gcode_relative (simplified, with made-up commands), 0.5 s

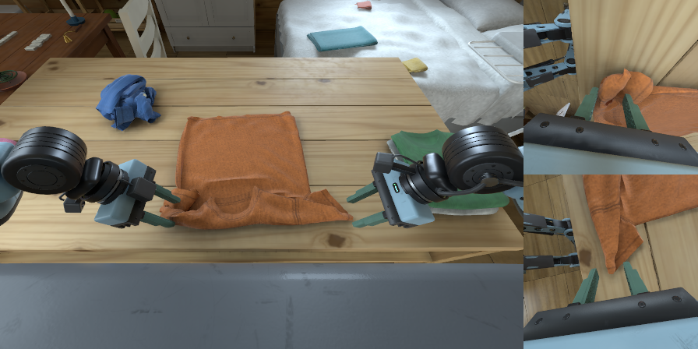R 353 -206 864, 0 42 -91, 100 0 0, 45. L 353 199 862, 1 -43 -90, 100 1 0, 45. Base. Head 0 58. Camera 193 0 1268, 53 0 -85, 0 -100 0

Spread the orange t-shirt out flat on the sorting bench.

T1 G91 G1 X-3.4 Y-19.2 Z71.8 A-7.2 B-0.4 C9.4 S45.3
T2 G91 G1 X-0.3 Y42.8 Z77.4 A7.3 B0.7 C9.3 S44.6
